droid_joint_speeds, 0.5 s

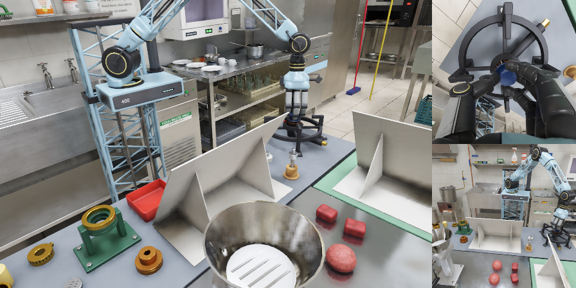R joints -48 44 -8 88 1 48 84, 627 493 123, 7 -6 -100, 73 -68 9, 30, tips 0 -19 173, 30 11 173, 0 35 179, -30 10 173. Torso joints 580. Camera 1333 -410 587, -72 50 -48, 59 80 -5

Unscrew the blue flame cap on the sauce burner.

[0.35, -0.07, 0.46, 0.13, -0.36, -0.16, -1.52, 0.90, 0.000, -0.005, 0.003, 0.000, 0.002, 0.003, 0.000, 0.002, 0.001, 0.000, 0.002, 0.002, 0.000]
